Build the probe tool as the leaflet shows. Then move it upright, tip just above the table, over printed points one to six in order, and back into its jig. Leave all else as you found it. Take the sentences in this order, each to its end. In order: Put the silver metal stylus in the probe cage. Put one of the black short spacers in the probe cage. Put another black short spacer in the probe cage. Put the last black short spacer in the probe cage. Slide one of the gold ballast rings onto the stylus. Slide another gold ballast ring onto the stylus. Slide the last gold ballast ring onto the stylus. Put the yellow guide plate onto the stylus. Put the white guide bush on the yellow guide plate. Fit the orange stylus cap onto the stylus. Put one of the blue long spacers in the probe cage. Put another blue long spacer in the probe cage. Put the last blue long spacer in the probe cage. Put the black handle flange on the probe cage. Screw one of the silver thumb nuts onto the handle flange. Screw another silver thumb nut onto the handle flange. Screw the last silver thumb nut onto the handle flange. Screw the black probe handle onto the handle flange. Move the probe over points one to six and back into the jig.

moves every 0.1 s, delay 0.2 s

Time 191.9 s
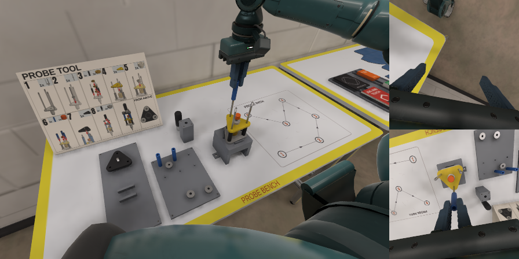C546 R529569364500600501410501456012e591523324 L392596244501600500428500431110e379535171 E474546

hold
hold
hold
hold
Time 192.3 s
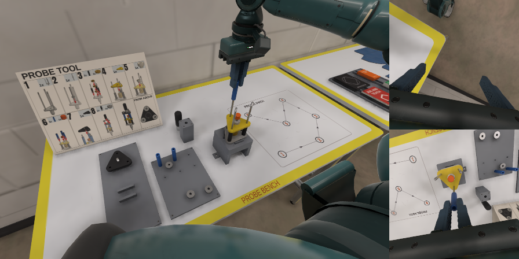C546 R529569364500600501410501456012e591523324 L392596244501600500428500431110e379535171 E474546

R500500500
hold
hold
R500499500
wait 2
R500501500
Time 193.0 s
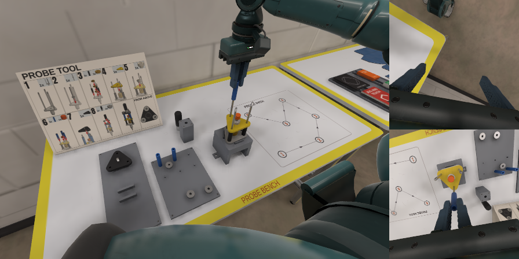C546 R529568364500600501410501456012e591523324 L392596244501600500428500431110e379535171 E474546

R500502500
R500502501
R500503501
hold
R501502500
hold
R500501499
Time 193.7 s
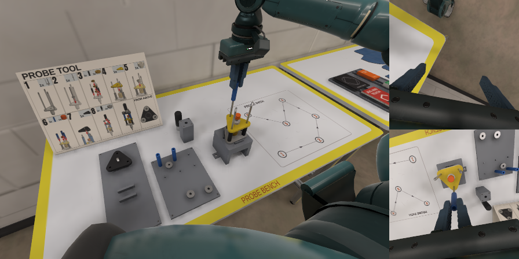C546 R529569364500600501410501456012e591523324 L392596244501600500428500431110e379535171 E474546

R500503500
R500505500
R500506500
R500506500
